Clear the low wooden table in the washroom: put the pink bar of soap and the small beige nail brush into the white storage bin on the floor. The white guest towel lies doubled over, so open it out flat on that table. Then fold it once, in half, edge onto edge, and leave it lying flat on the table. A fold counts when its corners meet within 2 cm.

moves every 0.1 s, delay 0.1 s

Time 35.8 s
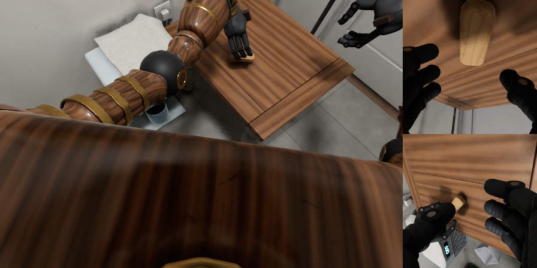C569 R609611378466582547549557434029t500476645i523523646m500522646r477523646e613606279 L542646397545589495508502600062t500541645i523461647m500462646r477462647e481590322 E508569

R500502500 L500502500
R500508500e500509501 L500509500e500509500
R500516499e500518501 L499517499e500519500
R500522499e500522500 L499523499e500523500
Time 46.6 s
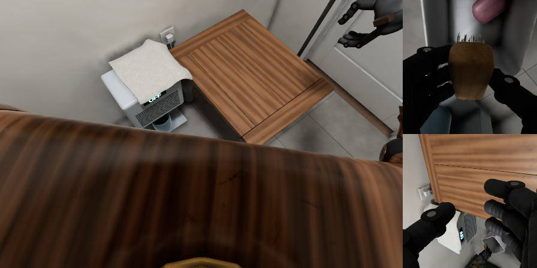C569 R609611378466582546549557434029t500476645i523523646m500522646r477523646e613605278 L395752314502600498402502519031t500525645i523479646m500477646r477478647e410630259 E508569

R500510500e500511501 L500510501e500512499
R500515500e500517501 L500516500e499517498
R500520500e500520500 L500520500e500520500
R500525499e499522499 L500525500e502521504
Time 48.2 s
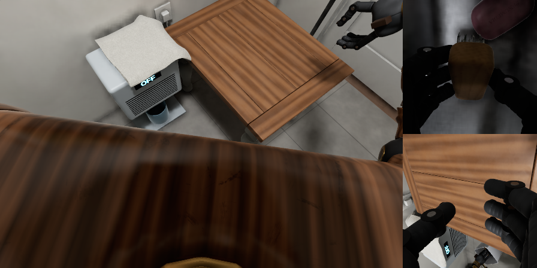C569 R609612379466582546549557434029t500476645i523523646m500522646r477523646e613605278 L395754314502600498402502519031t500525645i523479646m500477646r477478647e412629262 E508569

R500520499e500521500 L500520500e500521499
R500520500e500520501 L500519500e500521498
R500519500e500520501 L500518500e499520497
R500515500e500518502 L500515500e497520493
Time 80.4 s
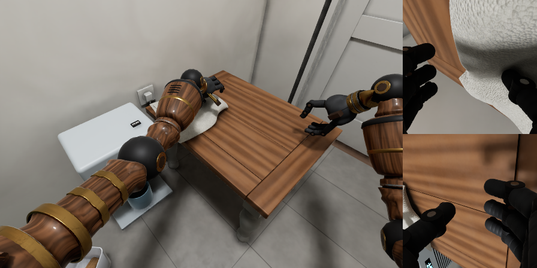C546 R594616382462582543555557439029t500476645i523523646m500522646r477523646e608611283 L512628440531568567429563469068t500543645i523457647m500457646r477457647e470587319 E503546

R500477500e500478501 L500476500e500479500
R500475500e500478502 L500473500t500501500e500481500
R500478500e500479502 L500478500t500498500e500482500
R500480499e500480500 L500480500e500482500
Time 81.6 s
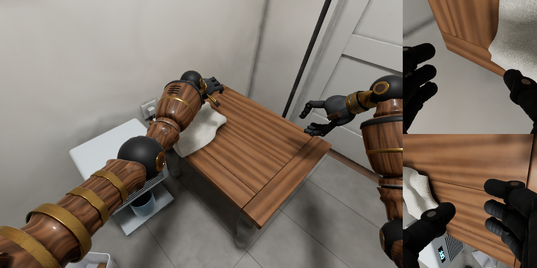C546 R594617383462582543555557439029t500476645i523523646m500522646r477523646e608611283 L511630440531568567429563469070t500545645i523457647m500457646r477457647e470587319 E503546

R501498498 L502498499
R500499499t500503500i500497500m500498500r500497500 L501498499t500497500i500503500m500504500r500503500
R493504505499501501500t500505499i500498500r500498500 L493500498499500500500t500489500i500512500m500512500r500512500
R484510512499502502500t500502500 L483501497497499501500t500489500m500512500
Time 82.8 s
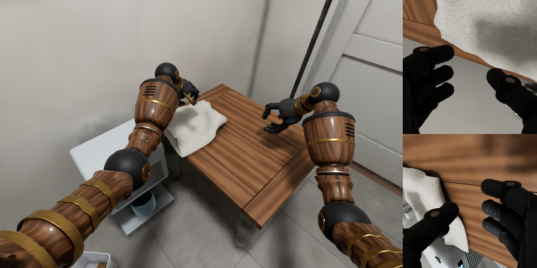C546 R565633400459581542546558432023t500479645i523520647m500520647r477520647e581616295 L484630433520582554426549454032t500526645i523476646m500476647r477477647e460595317 E503546

R452512512498500500500 L464498482492498504500t500499500i500500501m500501500r500499500
R451511510 L466497481493498503500
R451510508499499500500 L468497480493498503500r500499500
R451509506498499500500 L470496480493498504500t500501501
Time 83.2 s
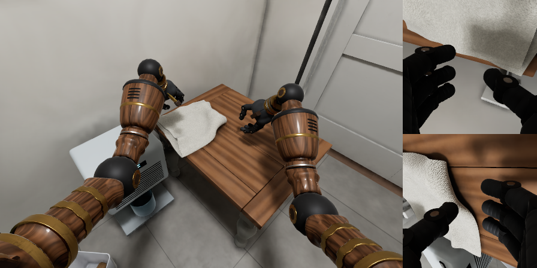C546 R546638405459582539546556431024t500479645i523520647m500520646r477520647e565614300 L470630425515587547425540448029t500524644i523477647m500477646r477477646e453600316 E503546

R451506504499498499500 L474496481493498504500
R450504501499497498500 L477496483494498503500
R452503500499497498500 L481497486495498502500i500500499
R457504500500497498500 L486498489496499502500
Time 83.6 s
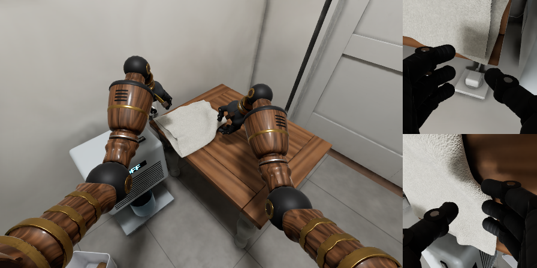C546 R521642407459584535549553431024t500479645i523520647m500520646r477520647e551611302 L457628416508592538425531441030t500525645i523477647m500477647r477477646e448604314 E503546

R467508500 L492498494
R477513500501499500500 L497499498
R487517499501500501500 L500499499
R493519499501500502500
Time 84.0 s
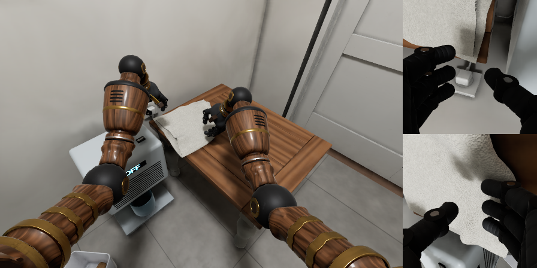C546 R508647407459584535552553433024t500479645i523520647m500520646r477520647e542608302 L454628414507593535425528440030t500525645i523477646m500477647r477477646e446605313 E503546

R496519500501500502500 L500500500
R497515501502500501500 L500500500
R498508501 L500499500
R499502500
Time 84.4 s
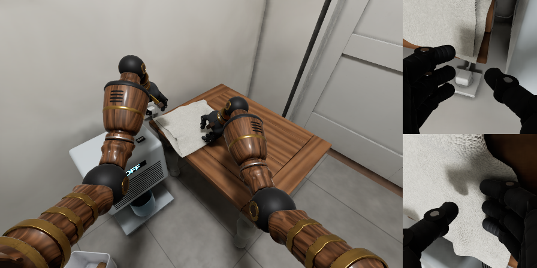C546 R506653407457583536551555434024t500479645i523519647m500520646r477520647e541610301 L454628414507593535425528440030t500525645i523477646m500477647r477477646e446605313 E503546

Ri500502500
L500500500
Ri500503501
R501500499 L501499500
Ri500504501
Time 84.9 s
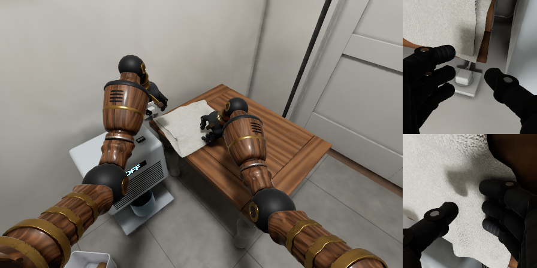C546 R506654407458583537551555434024t500479645i523518646m500520646r477520647e541610300 L454628414507593535425528440030t500525645i523477646m500477647r477477646e446605314 E503546

Ri500504501
R500500500
Ri500505502
R500502500 L500500500
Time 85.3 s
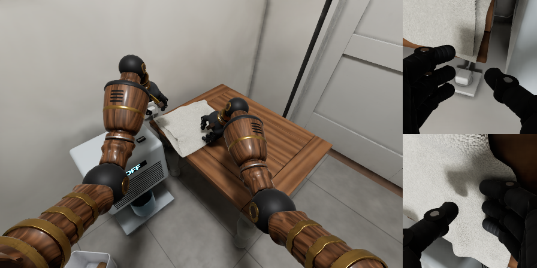C546 R507654407458583537551555434024t500479645i523519646m500520646r477520647e541611300 L454628414507593535425528440030t500525645i523477646m500477647r477477646e446605314 E503546

R502503499 L501501500
R507502494 L501500500
R512502488
R517502483501500499500i500506502
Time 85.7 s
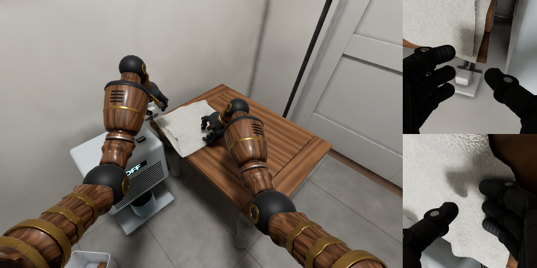C546 R507654406458583537551555434024t500479645i523518646m500520646r477520647e542612299 L454628414507593535425528440030t500525645i523477646m500477647r477477646e446605314 E503546

R521501479i500507502 L500499500
R523501477501500499500i500508502
R522502477
R522502477500500499500i500508502
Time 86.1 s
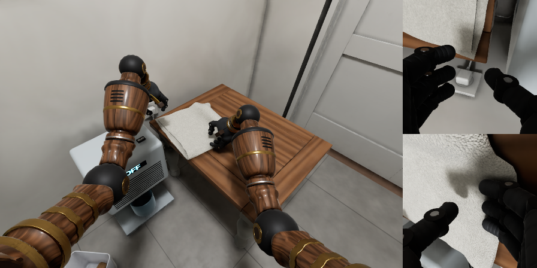C546 R516654398459582539551556435024t500479645i523518646m500520646r477520647e544621291 L454628414507593535425528440030t500525645i523477646m500477647r477477646e446605314 E503546

R523502477501500499500
R524502477502500500500i500509502
R523501476502500501500
R523501476502500501500i500510502
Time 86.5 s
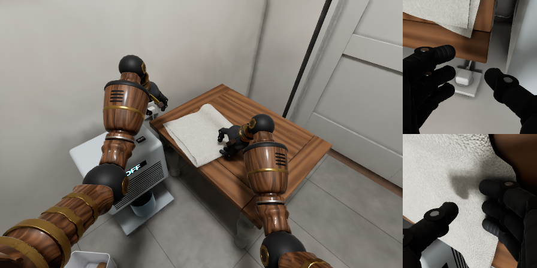C546 R526654388459582541552557437024t500479645i523518646m500520646r477520647e548628281 L454628414507593535425528440030t500525645i523477646m500477647r477477646e446605314 E503546

R523502477502500501500
R524502477502500501500
R524501475502500502500
R523501476503499502500 L500499500
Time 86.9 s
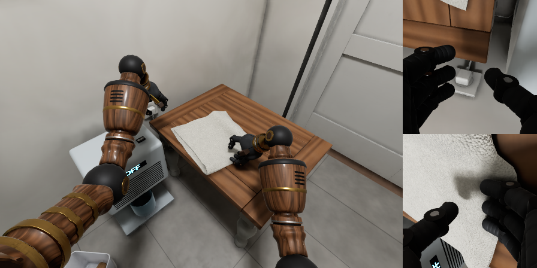C546 R536654378458580544551561439024t500479645i523519646m500520646r477520647e556635271 L454628414507593535425528440030t500525645i523477646m500477647r477477646e446605313 E503546

R523502477503499501500i500509502
R522502478
R522501477501500500500 L499499500
R523501477501499500500
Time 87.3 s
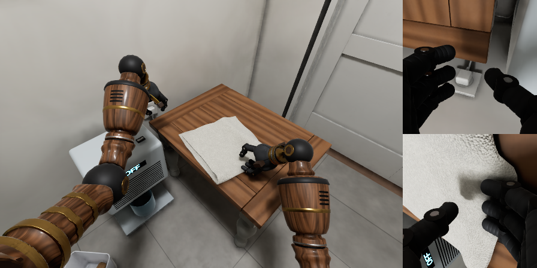C546 R545654368457577547551564442024t500479645i523520647m500520646r477520647e567639260 L454628414507593535425528440030t500525645i523477646m500477647r477477646e446605314 E503546

R524502477501499500500i500509502
R524502477
R523501476501499500500
R523501476 L501500500
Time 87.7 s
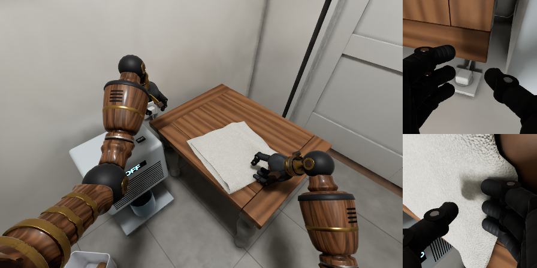C546 R555654358456576548551565444024t500479645i523520647m500520646r477519647e581639250 L454628414507593535425528440030t500525645i523477646m500477647r477477646e446605314 E503546

R523501477501500499500
R520501479
R516501483500499500500
R510501490
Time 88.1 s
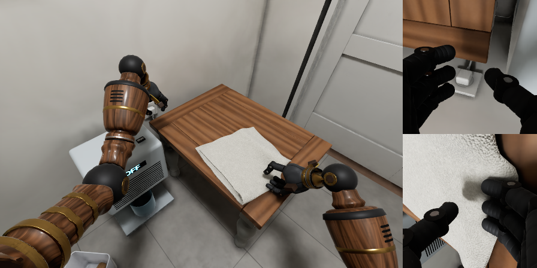C546 R564654349457576549552565445024t500479645i523520647m500520646r477519647e597635238 L454628414507593535425528440030t500525645i523477646m500477647r477477646e446605313 E503546

Ri500509501r500502499
L501500500
R501501499i500508501r500502500 L501500501
R501501499
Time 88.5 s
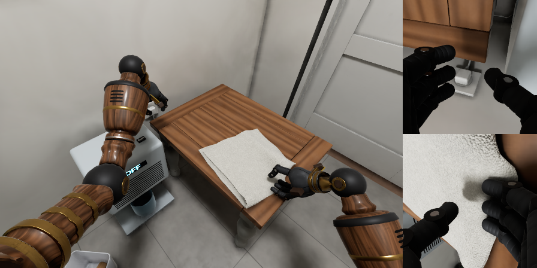C546 R567654346457576549553565446024t500479645i523521646m500520646r477520646e602633236 L454628414507593535425528440030t500525645i523477646m500477647r477477646e446605313 E503546

Ri500507502 L501500500
hold
R501501499
R504501496i500506502
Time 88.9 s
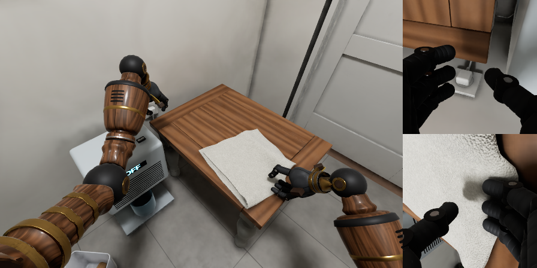C546 R567654346457576549553565446024t500479645i523521646m500520646r477520646e602633236 L455628414507593535425528440030t500525645i523477646m500477647r477477646e447605314 E503546

R507502492 L498499500
R509502489499501499500 L500499500
R510501488 L501498499
R509501490499500499500i500507502r500501501 L500499500
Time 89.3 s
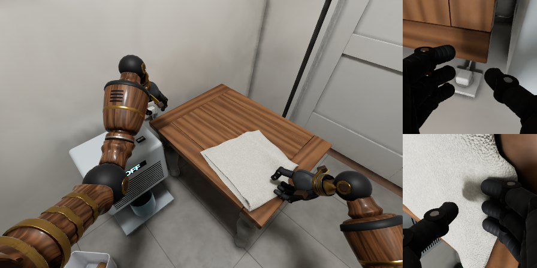C546 R569654344457576549553565446024t500479645i523520646m500520646r477520646e606630232 L454628414507593535425528440030t500525645i523477646m500477647r477477646e446605313 E503546

R507499494 L498501500
R502491498497500497500
R497482504495500494500t500495500i500511501m500504500r500505500
R490477514493500492500t500487500i500519500m500513500r500513500
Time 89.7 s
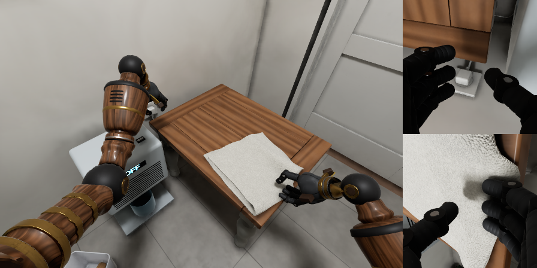C546 R572654341458577548554563445024t500479645i523521647m500520646r477520647e611627231 L454628414507593535425528440030t500525645i523477646m500477647r477477646e446605313 E503546

R486477523492501492500t500487500i500512499
R481485533492503496500i500504499
R476494540492504499500i500497499 L499499499
R474499542492504500500 L501499500
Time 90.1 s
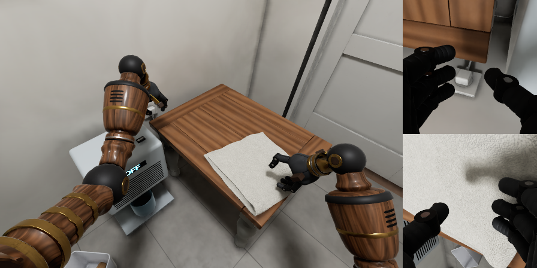C546 R566645350468586539559551437046t500467645i523537647m500532647r477532647e592635252 L454628414507593535425528440030t500525645i523477646m500477647r477477646e446605313 E503546

R475501543493504500500
R475501543493505497500 L501499500
R474500543492505494500 L500499500
R473500543492504492500
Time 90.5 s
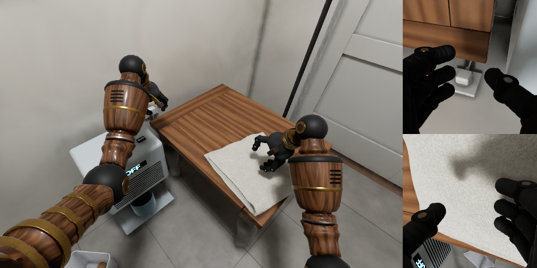C546 R555645369471591530555542428050t500465645i523534647m500533646r477533647e569632275 L454628414507593535425528440030t500525645i523477646m500477647r477477646e446605313 E503546

R474501543492503491500
R475500540492503491500
R478500536494503491500
R483500528496503493500
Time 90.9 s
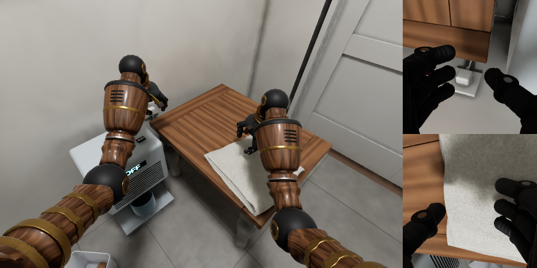C546 R544646387483597518555525420050t500465645i523534647m500533646r477533647e553618296 L454628414507593535425528440030t500525645i523477646m500477647r477477646e446605313 E503546

R489501520497502495500
R495501511
hold
hold
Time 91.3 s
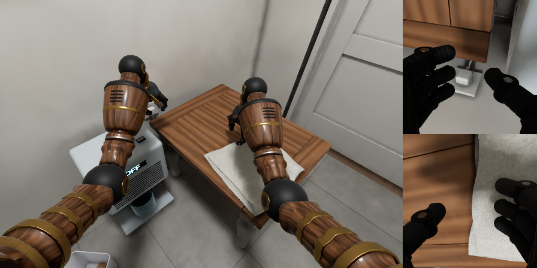C546 R538646396491599513555516418050t500465645i523534647m500533646r477533647e548607305 L454628414507593535425528440030t500525645i523477646m500477647r477477646e446605313 E503546

hold
R499508501497501498500
R498517502494502496500
R497520503493502496500
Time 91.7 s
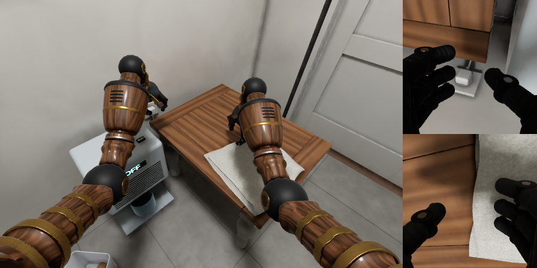C546 R538648396492599512555514417050t500465645i523534647m500533646r477533647e548606306 L454628414507593535425528440030t500525645i523477646m500477647r477477646e446605314 E503546

R497519502493502496500
R498515502495502496500
R498510501496501497500
R497505498497499498500
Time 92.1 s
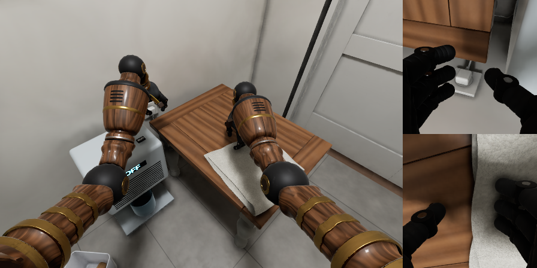C546 R537655397498600502553503415050t500465645i523534647m500533646r477533647e547597311 L454628414507593535425528440030t500525645i523477646m500477647r477477646e446605313 E503546

R493503496498497499500i500499500r500499500
R490503494498496499500
R488503493498496499500
R487503492498495499500
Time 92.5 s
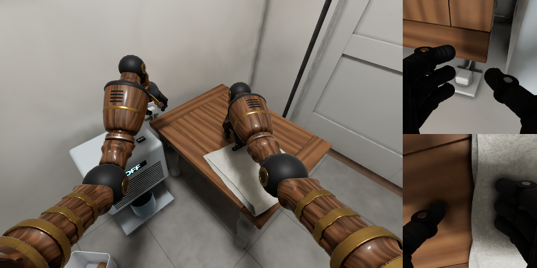C546 R535657396502600497555497417050t500465645i523533647m500533646r477533647e546594313 L454628414507593535425528440030t500525645i523477646m500477647r477477646e446605314 E503546

R487503492498495499500
R488503492498495499500
R488503492498495499500i500499500r500499499
R489503492499496499500
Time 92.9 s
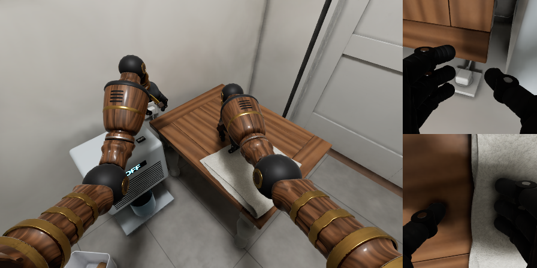C546 R530657393505600495561493421050t500465645i523533647m500533646r477533647e542594312 L454628414507593535425528440030t500525645i523477646m500477647r477477646e446605314 E503546

R491503494499497500500m500501501
R495502496
hold
hold
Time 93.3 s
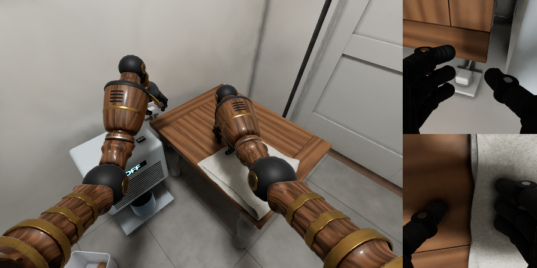C546 R526657391506600493565491425050t500465645i523533646m500533647r477533646e540595311 L454628414507593535425528440030t500525645i523477646m500477647r477477646e446605314 E503546

hold
Rr500500501
Rt500502500m500499500
R500502498500500500500t500506499i500497499m500497499r500498500
R501503497499500500500t500501500i500499500m500499500r500499500
R501503497499500500500t500504500i500497500m500497500r500498500
R501502497499500499500r500497501
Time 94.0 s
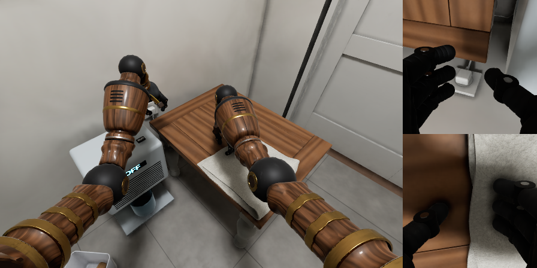C546 R527658390507599492565490425045t500468645i523531646m500531646r477531646e539595311 L454628414507593535425528440030t500525645i523477646m500477647r477477646e446605314 E503546

R501502497499500499500t500501500i500500501m500500501r500500501
R501502497499500500500t500505499i500498500m500498500r500498500
R502502497499500500500t500504500i500496500m500496500r500496500
R502502497499500499500i500499500m500499500r500498500
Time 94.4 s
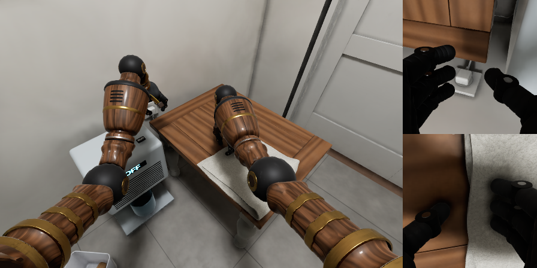C546 R527658390508599491565488425040t500471644i523528646m500528646r477528646e539595311 L454628414507593535425528440030t500525645i523477646m500477647r477477646e446605314 E503546

R502502498499500499500i500498500m500498500r500498500
R501502498499500500500t500504500i500496500m500496500r500496500
R502502497499500500500r500496500
R502502497t500504501i500497501m500496501r500496501
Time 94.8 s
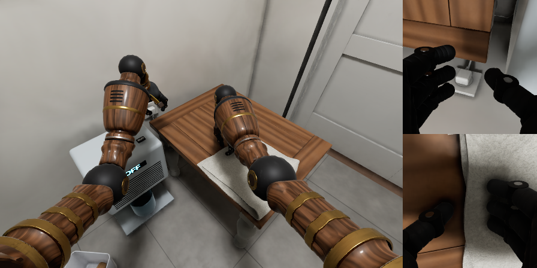C546 R528658389509599489565486425032t500475645i523525646m500524646r477525646e539594311 L454628414507593535425528440030t500525645i523477646m500477647r477477646e446605314 E503546

R502501498499500499500t500504501i500497501m500496501r500496501
R502501498t500504500i500497500m500496500r500496500
R502502497499500500500t500505500i500496500m500495500r500495500
R502501497499500500500t500506500i500496500m500495500r500494500
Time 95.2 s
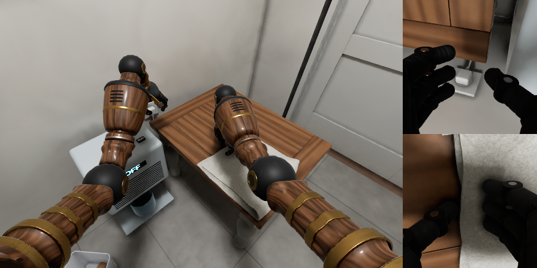C546 R528657388511599488565484425025t500478645i523521646m500520647r477521647e539594311 L454628414507593535425528440030t500525645i523477646m500477647r477477646e446605314 E503546

R502501498i500496501m500496500
R501501498499500499500t500505500i500497501m500495500r500495500
R501501498i500496501m500495500r500495500
R501501498t500506500i500495500m500495500r500494500
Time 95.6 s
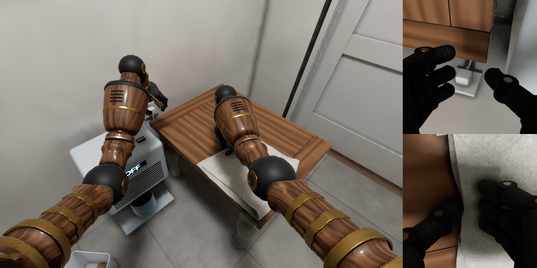C546 R529657387512598487565482426017t500482646i523517647m500516647r477516647e539594311 L454628414507593535425528440030t500525645i523477646m500477647r477477646e446605314 E503546

R502501498t500503499i500494499m500495499
R502500498t500502499i500493499m500494499r500493499
R501500498m500494500r500492499
R501501498i500494500m500494500r500492499
